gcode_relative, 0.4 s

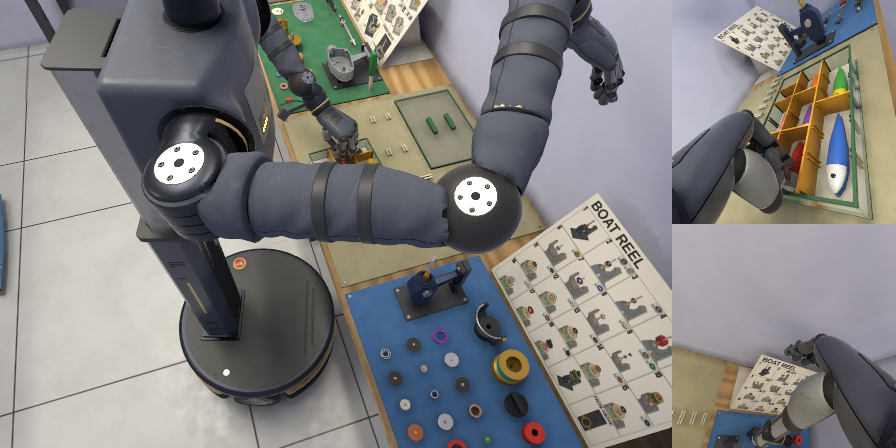R 592 -9 1282, 0 0 -100, 100 0 0, 96, tips 15 -12 123, 21 106 124, 4 106 125, -13 107 122, -28 104 102. L 276 251 801, 21 -17 -96, -75 61 -27, 0, tips 21 -44 80, 17 -47 124, 6 -43 75, -10 -40 67, -22 -39 60. Base. Camera 229 -564 1764, 2 53 -85, 100 0 3

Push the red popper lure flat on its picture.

T2 G91 G1 X-2.9 Y-1.2 Z0.2
T2 M100 (index) 0.2 -1.0 0.3
